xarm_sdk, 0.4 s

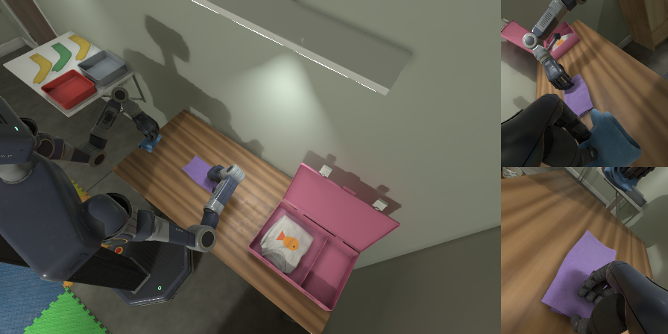R 496 -185 18, 0 1 -100, 4 100 1, 26, tips 15 26 124, 21 68 126, 4 67 125, -12 68 121, -28 70 109. L 435 163 163, 0 0 -100, 0 100 0, 9, tips 14 -27 125, 17 -51 125, 3 -51 127, -12 -48 122, -28 -49 109. Base. Camera 118 -602 1161, 43 25 -87, 59 -81 6
right.set_servo_cartesian([495.9, -185.3, 18.4, 179.4, 0.1, 177.9])
right.set_gripper_position(233)
right.move_thumb(15.1, 26.1, 124.3)
right.move_index(21.0, 67.5, 125.8)
right.move_middle(3.8, 67.4, 125.2)
right.move_ring(-12.2, 67.8, 121.5)
right.move_little(-28.1, 69.9, 109.5)
left.set_servo_cartesian([434.5, 163.0, 162.9, 179.9, -0.2, 180.0])
left.set_gripper_position(81)
left.move_thumb(14.0, -26.6, 125.5)
left.move_index(16.9, -50.5, 125.4)
left.move_middle(2.6, -51.2, 127.0)
left.move_ring(-12.4, -47.9, 121.8)
left.move_little(-28.0, -49.2, 109.4)
base.move(0.0, 0.0, 0.0)

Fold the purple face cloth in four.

right.set_servo_cartesian([495.2, -187.0, 14.6, 179.9, -0.1, 178.0])
right.set_gripper_position(120)
right.move_thumb(15.2, 31.2, 124.3)
right.move_index(21.0, 58.3, 124.8)
right.move_middle(3.9, 60.2, 125.1)
right.move_ring(-12.1, 61.7, 121.4)
right.move_little(-27.9, 62.8, 109.5)
left.set_servo_cartesian([434.8, 162.7, 162.8, 179.9, -0.2, 180.0])
left.set_gripper_position(0)
left.move_thumb(17.0, -54.6, 116.5)
left.move_index(19.5, -36.4, 119.8)
left.move_middle(4.5, -41.0, 121.8)
left.move_ring(-12.2, -47.0, 121.3)
left.move_little(-27.7, -49.9, 109.4)
base.move(-0.1, 0.1, 0.0)
